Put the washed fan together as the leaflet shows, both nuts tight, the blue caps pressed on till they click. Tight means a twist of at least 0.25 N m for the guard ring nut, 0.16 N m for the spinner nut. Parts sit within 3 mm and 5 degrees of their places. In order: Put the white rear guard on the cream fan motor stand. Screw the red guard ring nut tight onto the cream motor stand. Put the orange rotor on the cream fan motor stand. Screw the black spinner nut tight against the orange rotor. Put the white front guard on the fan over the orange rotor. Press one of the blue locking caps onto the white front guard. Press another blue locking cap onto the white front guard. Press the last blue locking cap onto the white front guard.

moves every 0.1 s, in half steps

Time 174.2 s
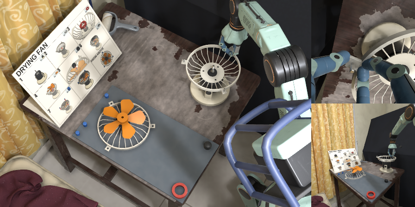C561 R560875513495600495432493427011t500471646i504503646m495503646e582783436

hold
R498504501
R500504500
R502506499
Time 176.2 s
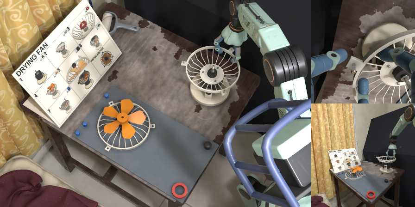C561 R560877513495600495432493427053t500466647i530517647m471517646e582784437

R499474498
R495446491t500494500i505503500m494503500
R486436464500498500500t500486500i512507500m488507500
R475440439500496500500
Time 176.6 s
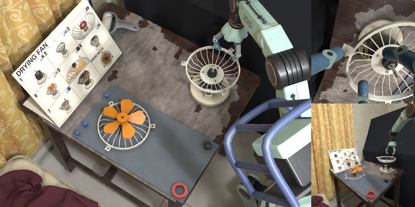C561 R558866507495600496433493426070t500457647i537521647m464521646e583780431

R467462420500494500500
R463484411499492498500
R462494407499490498500
R461496405500490500500
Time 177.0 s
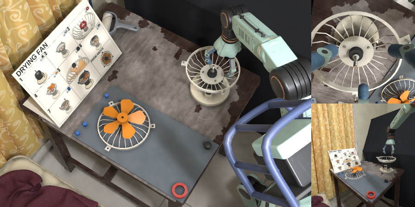C561 R550862488496600496438494422080t500452647i542524647m459524646e583771416

R463498404500488500500
R465502404500488500500
R463504404500488500500
R464504406499488498500
